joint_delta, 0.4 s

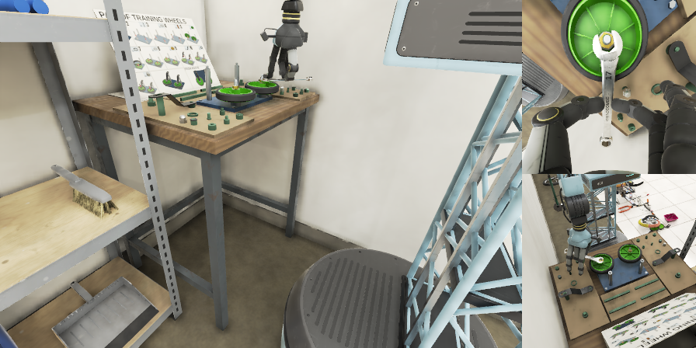R joints 51 37 22 121 -38 24 47, 531 -319 875, 4 -7 -100, 68 -73 8, 9, tips 0 -19 159, 30 94 176, 0 13 161, -30 94 176. Torso joints 530. Base. Camera 146 586 1012, 40 -78 -49, -88 -48 3

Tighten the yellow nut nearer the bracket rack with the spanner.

R452480452527536479613491t500509495i500501500m500484490r500501500
